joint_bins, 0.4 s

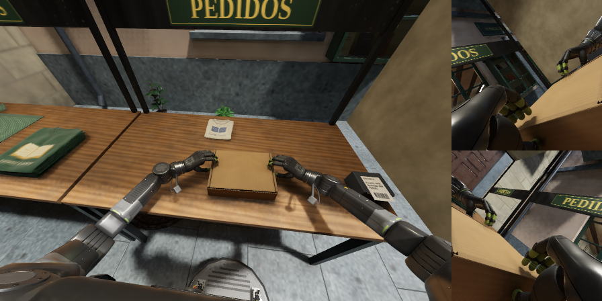R joints 38 46 -62 73 -9 38 62, 524 -161 893, 37 64 -67, 35 57 74, 40, tips 15 19 124, 21 74 126, 4 74 125, -12 74 122, -27 76 110. L joints 19 32 -28 81 124 -38 -91, 516 125 894, 41 -61 -67, -38 56 -74, 40, tips 15 -19 124, 21 -74 126, 4 -74 125, -12 -75 121, -27 -77 109. Torso joints 369. Base. Camera 73 9 1463, 69 8 -72, 11 -99 0

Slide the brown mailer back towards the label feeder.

128 128 128 128 128 128 128 66 128 128 128 128 128 128 128 128 128 128 128 128 128 128 128 128 128 128 128 128 128 128 65 128 128 128 128 128 128 128 128 128 128 128 128 128 128 128 128 127 124 128
